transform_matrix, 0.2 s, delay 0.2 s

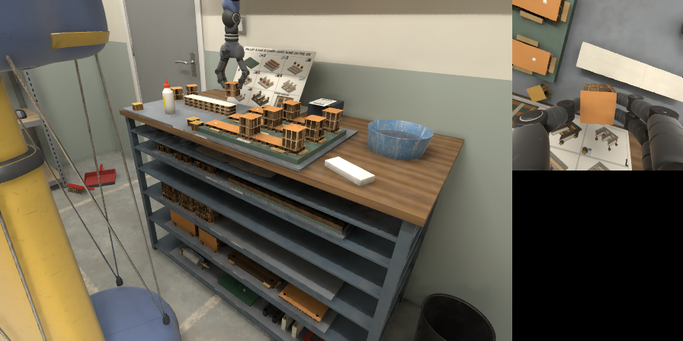R 779 -264 1010, 1 1 -100, 12 99 1, 50, tips 0 -37 176, 15 36 178, -15 36 178. Base. Camera -487 -734 1267, 85 24 -46, 27 -96 1
matrix: -0.992 0.124 0.007 0.779 0.124 0.992 0.010 -0.264 -0.005 0.011 -1.000 1.010; gripper: 0.050; thumb: 0.000 -0.037 0.176; index: 0.015 0.036 0.178; middle: -0.015 0.036 0.178
base: 0.000 0.000 0.000

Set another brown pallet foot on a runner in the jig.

matrix: -0.945 0.327 -0.004 0.713 0.327 0.945 0.010 -0.368 0.007 0.008 -1.000 1.020; gripper: 0.035; thumb: 0.000 -0.020 0.172; index: 0.015 0.023 0.175; middle: -0.015 0.023 0.175
